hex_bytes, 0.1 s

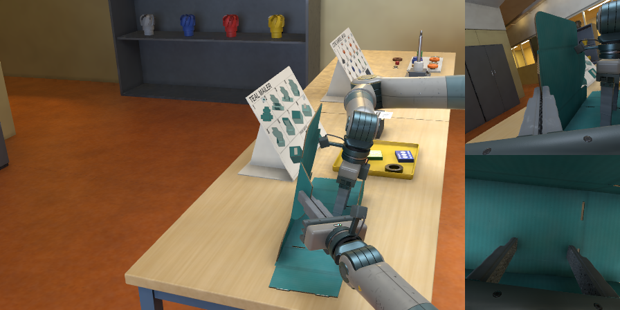R 252 714 1287, -19 98 7, 35 0 93, 90. L 138 571 1109, -30 -11 95, 94 11 31, 2. Base. Camera 1511, -2 38 92, 100 5 0

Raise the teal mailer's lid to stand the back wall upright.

8008008008008008004B87FA7F97F67A0818818FFF800800800
